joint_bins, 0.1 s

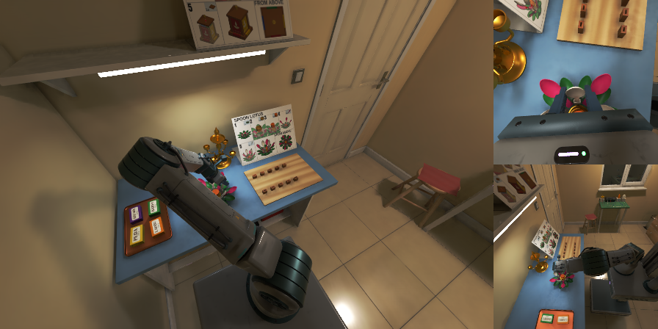R joints -40 58 -41 105 14 26 -103, 578 -15 897, 11 -45 -89, -97 -25 0, 34. Torso joints 615. Base. Camera -3 117 1628, 63 -28 -72, -41 -91 0

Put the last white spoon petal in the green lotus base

128 129 128 128 128 127 128 1 128 128 128 128
